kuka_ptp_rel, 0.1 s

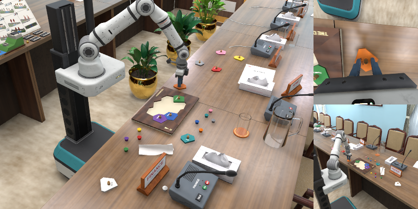R joints -43 47 100 0 32 25, 464 374 24, 0 0 -100, -30 95 0, 30. Torso joints 486. Base. Camera 1315 -1108 1105, -46 66 -59, 81 59 3

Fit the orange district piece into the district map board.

PTP_REL {A1 0.01, A2 0.07, A3 -0.08, A4 0.01, A5 0.00, A6 -0.01}
GRIP(0.0)
